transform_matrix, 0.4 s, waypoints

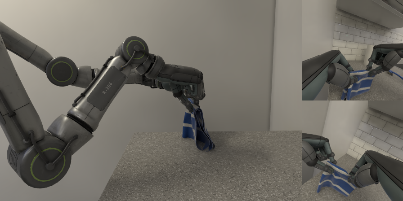R 630 -281 133, 37 -2 -93, 76 -57 32, 0, tips 18 46 149, 20 63 150, 8 54 74, -12 51 66, -26 50 60. L 681 -221 124, -38 -70 -60, -67 66 -35, 0, tips 18 -45 149, 20 -62 150, 7 -53 75, -12 -51 67, -26 -50 61. Camera 68 -789 309, 61 77 -20, 78 -63 -5
right matrix: 0.535 0.759 0.372 0.630 0.822 -0.569 -0.021 -0.281 0.196 0.317 -0.928 0.133; gripper: 0.000; thumb: 0.018 0.046 0.149; index: 0.020 0.063 0.150; middle: 0.008 0.054 0.074; ring: -0.012 0.051 0.066; little: -0.026 0.050 0.060
left matrix: -0.643 -0.666 -0.378 0.681 -0.271 0.659 -0.701 -0.221 0.717 -0.348 -0.604 0.124; gripper: 0.000; thumb: 0.018 -0.045 0.149; index: 0.020 -0.062 0.150; middle: 0.007 -0.053 0.075; ring: -0.012 -0.051 0.067; little: -0.026 -0.050 0.061

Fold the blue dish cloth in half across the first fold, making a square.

right matrix: 0.437 0.768 0.468 0.606 0.853 -0.519 0.054 -0.266 0.284 0.376 -0.882 0.121; thumb: 0.021 0.075 0.137; index: 0.024 0.035 0.139; ring: -0.012 0.052 0.066
left matrix: -0.706 -0.603 -0.371 0.657 -0.172 0.654 -0.736 -0.206 0.687 -0.456 -0.566 0.113; thumb: 0.021 -0.071 0.138; index: 0.025 -0.037 0.138; little: -0.025 -0.049 0.061
